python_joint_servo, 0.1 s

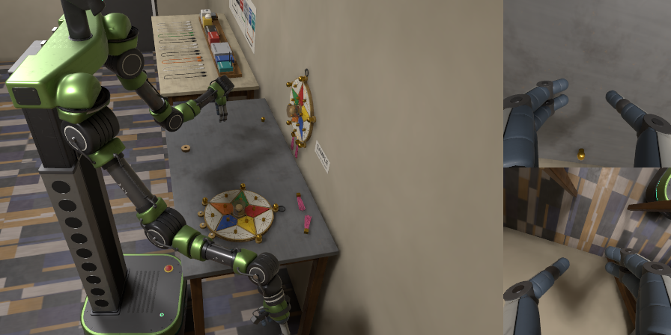R joints 30 31 68 -18 -63 -152, 614 -565 905, 1 0 -100, -58 82 0, 46, tips 0 -32 146, 12 31 146, -12 31 147. L joints 45 21 80 -36 -84 -117, 417 648 890, 0 1 -100, -34 94 1, 49, tips 0 33 145, 12 -33 147, -12 -32 146. Torso joints 668. Base. Camera 479 -1227 2110, 5 76 -64, 100 -3 4
right.servo_j([0.517, 0.545, 1.192, -0.313, -1.103, -2.652])
right.gripper.move(0.046)
right.move_thumb(0.000, -0.032, 0.146)
right.move_index(0.012, 0.031, 0.146)
right.move_middle(-0.012, 0.031, 0.147)
left.servo_j([0.784, 0.375, 1.403, -0.630, -1.461, -2.045])
left.gripper.move(0.049)
left.move_thumb(0.000, 0.033, 0.145)
left.move_index(0.012, -0.033, 0.147)
left.move_middle(-0.012, -0.032, 0.146)
torso.move(0.668)
base.move(0.000, 0.000, 0.000)

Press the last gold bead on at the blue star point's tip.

right.servo_j([0.514, 0.546, 1.191, -0.316, -1.104, -2.650])
right.move_thumb(0.000, -0.031, 0.145)
left.servo_j([0.784, 0.379, 1.394, -0.631, -1.459, -2.044])
left.move_thumb(0.000, 0.034, 0.145)
base.move(0.036, 0.027, -0.017)
